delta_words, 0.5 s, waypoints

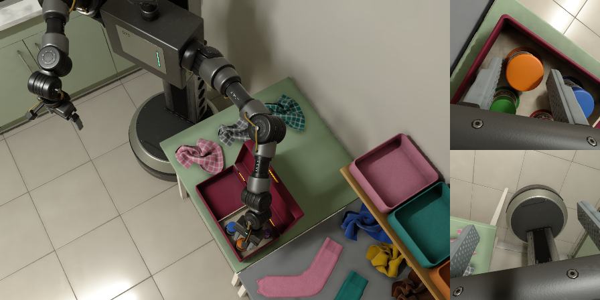R -497 1348 704, 0 100 0, -86 0 51, 110. L 127 1682 356, -19 95 -25, -79 0 61, 51. Base. Camera 1753, 3 91 40, 100 -3 0

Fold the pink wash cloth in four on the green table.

R right 0 L left 48 up 134 away 66 tipaway 3 tipright 2 B500500500
